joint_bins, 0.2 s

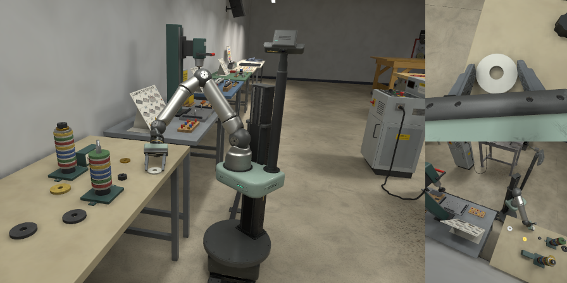R joints 78 35 55 121 34 34 71, 502 -108 18, 47 56 -69, 77 -64 0, 66. Torso joints 351. Base. Camera 1170 996 601, -65 -69 -33, -74 67 3

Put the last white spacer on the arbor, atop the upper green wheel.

127 122 129 125 129 134 133 130 128 128 128 128
